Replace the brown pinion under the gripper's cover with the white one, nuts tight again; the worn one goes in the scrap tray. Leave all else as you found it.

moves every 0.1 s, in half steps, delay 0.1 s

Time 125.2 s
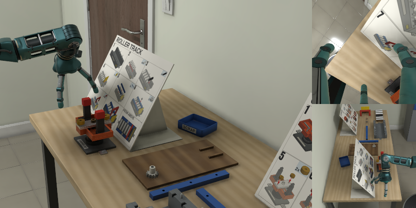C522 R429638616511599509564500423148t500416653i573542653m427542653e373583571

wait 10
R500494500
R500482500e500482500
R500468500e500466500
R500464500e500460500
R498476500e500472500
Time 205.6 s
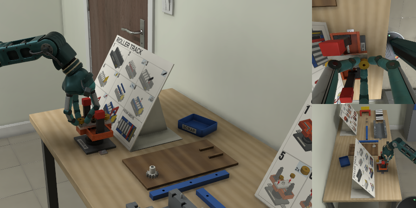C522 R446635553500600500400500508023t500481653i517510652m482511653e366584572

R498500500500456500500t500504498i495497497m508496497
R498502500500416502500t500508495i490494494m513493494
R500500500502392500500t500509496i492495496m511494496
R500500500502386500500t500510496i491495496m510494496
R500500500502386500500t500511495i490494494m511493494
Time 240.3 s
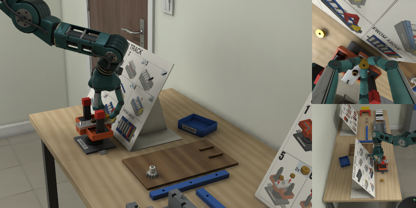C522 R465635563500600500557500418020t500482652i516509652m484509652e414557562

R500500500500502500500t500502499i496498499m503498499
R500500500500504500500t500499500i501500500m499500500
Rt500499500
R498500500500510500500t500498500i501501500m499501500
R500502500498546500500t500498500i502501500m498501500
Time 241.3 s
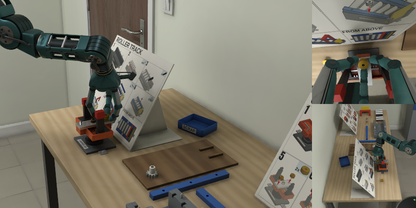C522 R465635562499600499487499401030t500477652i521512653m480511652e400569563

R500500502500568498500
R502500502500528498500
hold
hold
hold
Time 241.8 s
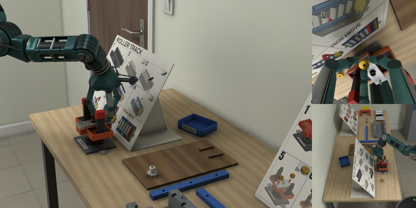C522 R465635563500600500440500420032t500476652i521512653m479512652e390576566

hold
Rt500505500i495497499m504498500
hold
Rt500505500i495497500m504498500
Rt500505500i496498500m504497500
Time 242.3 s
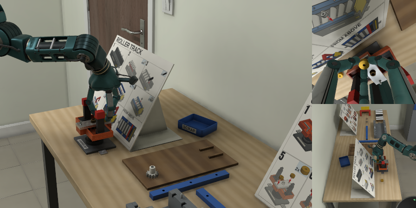C522 R465635563500600500440500420025t500479652i518510652m481511652e390576566

Rt500499500i501500500m504497500
Rt500503498i496498498m504498498
Rt500508496i489494494m510494494
Rt500510496i487493494m511494494
R500500498500476500500
R500500498500432502500
R500500498500396502500
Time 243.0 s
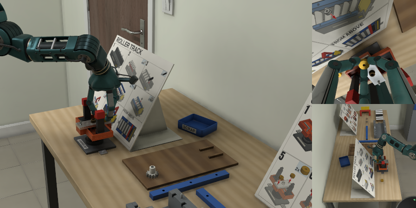C522 R465635563500600500450500414020t500482652i516509652m484509652e391575565

R500500498500384500500t500510496i487492493m512493494
R500500498502382500500t500511495i486491492m513492493
R500500498502382502500t500513494i484490491m515491491
R500498500500408502500i484490491
R500498500500450502500i484490491m514492492
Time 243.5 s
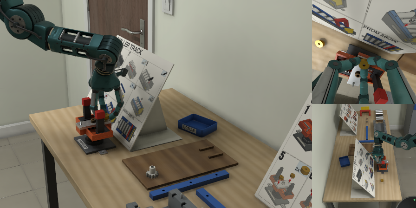C522 R465635563500600500537500407019t500482652i515509652m484509652e409562562

Ri484490491
hold
R500498500500500500500
Rt500506497i492495496m507496496
Rt500499500i499500500m501500500
R500498500500502500500i501500500m499500500
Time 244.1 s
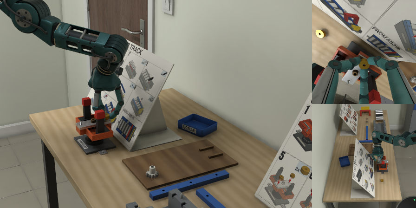C522 R465635563500600500556500417020t500482652i516509652m484509652e413557562

Rt500499500i501501500m499501500
R500500500500526500500t500498500i502501500m499501500
R500500498500570500500t500498500m498501500
R498502500500602500500t500497500i503502500m497501500
R496500499500614500500
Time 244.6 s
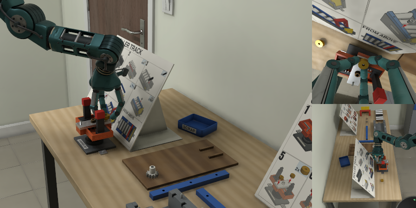C522 R465635563500600500528500404026t500478652i518511653m481511652e409561562

R498500502500616500500
R498500502500616498500t500499500
R500500502500590498500
R500500502500546498500t500499500i501500500m499500500
hold
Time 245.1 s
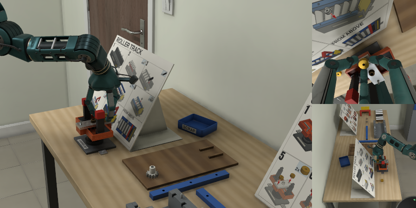C522 R465635563500600500442500419031t500476652i521512653m480512652e391575565

hold
R500502500500500500500
hold
hold
hold
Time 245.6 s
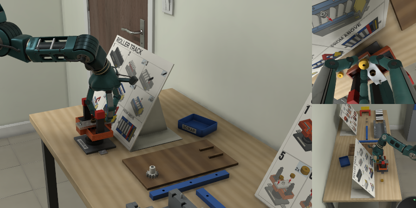C522 R465635563500600500440500420032t500475652i521512653m479512652e390576566

Rt500503500i497498500m502499500
Rt500505500i495497500m504498500
Rt500505500
Rt500505500i495497500m504498500
Rt500505500i499500500m504498500
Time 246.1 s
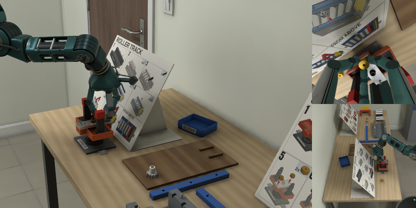C522 R465635563500600500440500420023t500481653i517510653m483510652e390576566

Rt500500499m504497500
Rt500504498i494496497m504498498
Rt500508496i487493494m509495495
R500500500500492500500t500510496i486492493m511494494
R500500500498454500500
R500500500498412500500
R500500500500388502500
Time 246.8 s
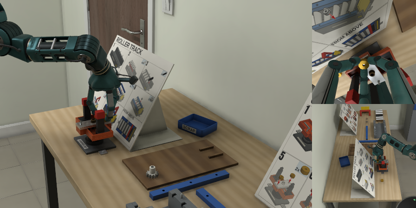C522 R465635563500600500450500413020t500482652i516509653m484509652e392574565

R500500500502384502500t500511495i486492492m512493493
R500500500502384502500t500512495i484491492m513492493
R500498500502390500500t500513494i483490491m515491492
R498498500500428500500
R498498502
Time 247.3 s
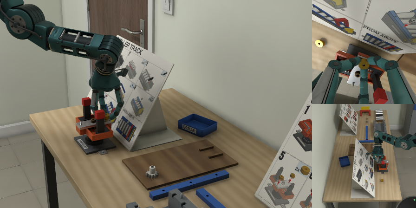C522 R465635563500600500545500411019t500482652i516509652m485509652e411560562

R498498502500496502500t500511495i486491492m512493493
Rt500509496i488492494m510494495
Rt500510496i486491493m512493494
Rt500508496i489493494m510494495
Rt500503499i496497498m503498498
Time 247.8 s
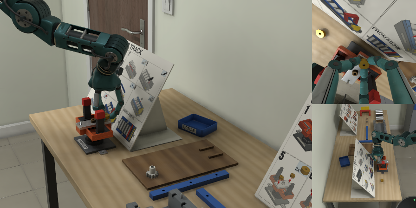C522 R465635563499600500556500417020t500482652i516509653m484509652e414557562

R498498500500502500500t500499500i501500500m499500500
Rt500499500
R500500500500510500500t500498500i501501500m499501500
R500500500498548500500t500498500i501501500m498501500
R500500498498588498500t500496500i504502500m496502500
R498500500500610498500i503502499
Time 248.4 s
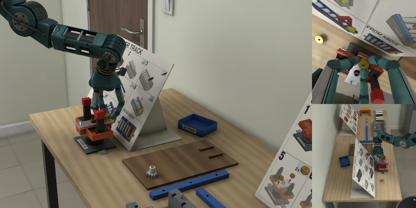C522 R465635563499600499537499407026t500479653i519511653m482510653e411559562

R498500500500616498500
R498500502500616500500t500499500
R500500502500608498500t500499500
R502500502500570498500
hold
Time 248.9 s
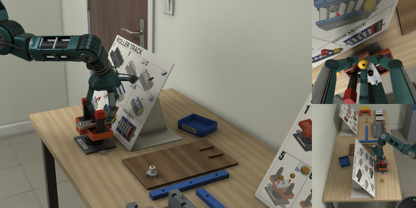C522 R465635563500600500444500417032t500476653i521512652m479512653e393574565

hold
hold
hold
R498500500500500500500
Rt500505500i496498500m505497500
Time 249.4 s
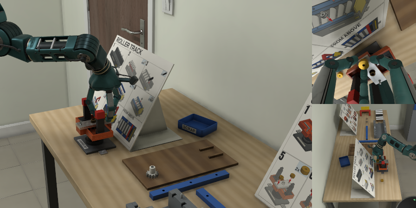C522 R465635563500600500440500420032t500475653i521512652m479512653e391575566

hold
Rt500505500i496498500
Rt500501500i496498500m505497500
Ri496498500m505497500
Ri498499500m501500499
R500500500500476500500t500507497i495497497m507496496
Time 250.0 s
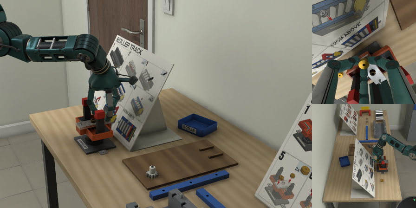C522 R465635563500600500440500420023t500479653i517510653m484509654e390576566

R502502500500432500500t500512495i489493493m513493492
R502500498500398500500
R502498498500384500500i488493494
R502498498502382500500t500511495i487492493m514492492
R502498500502382502500t500512494i485491492m515491491
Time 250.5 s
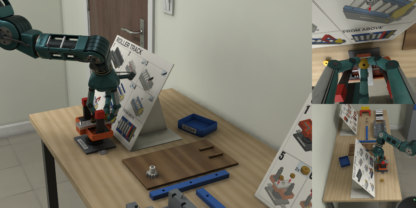C522 R465635563500600499497499400020t500481652i516509652m485509652e401569563

R502498500500406502500t500513494m516491491
R502498502500450502500
hold
hold
R500498500
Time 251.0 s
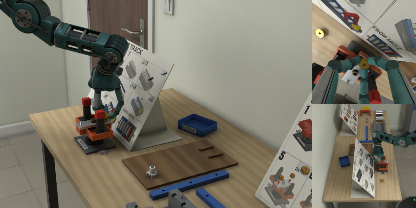C522 R465635563499600500557500418019t500482652i516509652m485508652e414557562

Rt500510496i487492493m513492493
Rt500508497i489493495m511494495
Rt500504498i494497497m506497497
R500498500500502500500t500501500i499500500m501500500
Rt500499500i501500500m499500500
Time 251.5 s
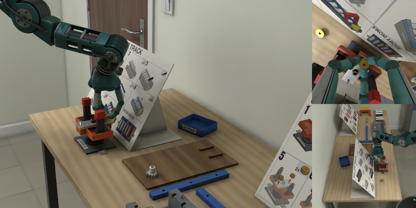C522 R465635563499600500556500417020t500481652i516509652m485509652e414557562

R500500500500502500500i501501500
R500500500500526500500t500498499i502501499m499501499
R500500500500570498500t500498499i502501499m498501499
R500500500498602498500t500497499i502501500m497502499
R498500502500614500500m498501500
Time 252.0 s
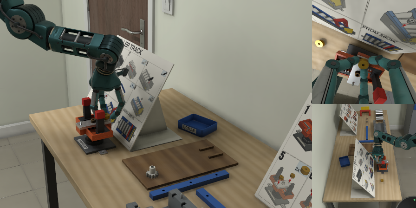C522 R465635563500600500537500407026t500478652i519511652m483510652e409561562

R498500502500614500500t500499500m497502500
R498502502500614498500t500499501i501501501m498501501
R498500502500592498500
R500500502500548498500i501501500
hold
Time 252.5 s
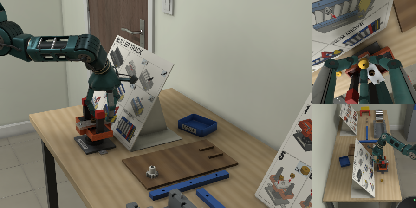C522 R465635563500600500441500419032t500476652i521512653m479512653e391575565

R500502500500500500500
hold
Rt500505500i496498500m505497500
hold
Rt500505500m505497500
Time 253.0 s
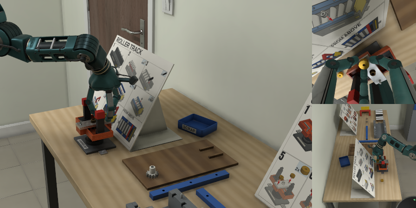C522 R465635563500600500440500420027t500478653i519511652m481511653e390576566

Rt500505500i496498500m505497500
Rt500501500i499500500m502499499
Rt500505498i493496497m507496496
Rt500510495i487493493m513492492
Rt500513493i484491491m517490490
R500500498500476500500
R500498498500432500500
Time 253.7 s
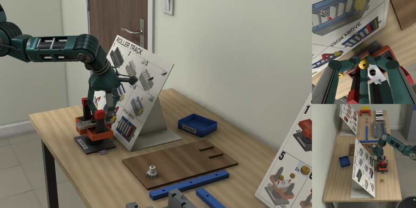C522 R465635563500600500440500420020t500482652i516509652m485509652e390576566

R500498498500398500500m515491491
R502498500500384500500
R502498500500382502500
R500498500500382502500
R500498500502408502500
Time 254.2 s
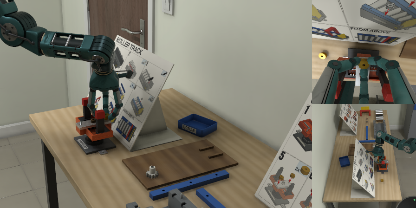C522 R465635563500600499517499402019t500482652i516509651m485508652e405565562

R500498502502452502500
hold
R498498502500498500500
hold
hold
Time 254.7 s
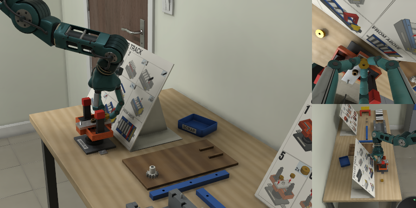C522 R465635563500600500556500417019t500482652i516509651m485509652e413557562

hold
Rt500506497i493495496m508495496
R500498500500502500500t500501500i500500501m501500500
Rt500499500i501500500m499500500
R500498500500510500500t500498500i501501500m499501500
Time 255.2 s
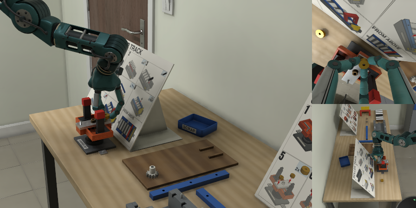C522 R465635563500600500556500417021t500481652i517510652m485509652e413557562

R500500500498548500500t500498499i501501499m499501499
R500502500498588500500t500498499i502501499m498501499
R498502500500610500500t500498500i502501500
R498500500500616498500m498501500
R498500502500616498500m498501500
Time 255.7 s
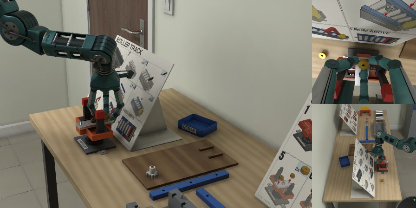C522 R465635563499600499498499400027t500477652i519511652m482511652e404566562

R498500502500608498500t500499500i501501500m498501500
R500500502500570498500i501501501m498501501
Rt500499501
R500500500500504500500
Rt500499500i501500500
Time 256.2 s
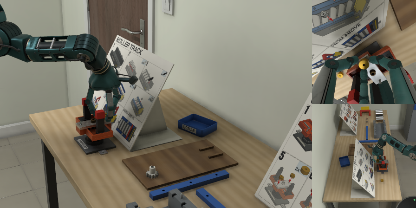C522 R465635563500600500440500420032t500476652i521512653m479512653e390576566

hold
Rt500504500i497498500m503498500
Ri496497500m505497500
Rt500505500
Rt500505500i495497500m505497500
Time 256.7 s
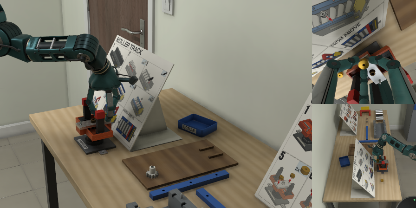C522 R465635563500600500440500420026t500479653i518510653m482510653e390576566

Rt500500499i495497500m505497500
Rt500502499i499499499m502499499
Rt500507497i494496496m508496496
Rt500512495i488493493m513492492
R500500500500492500500t500515494i484490491m517490490
R500500500500454500500
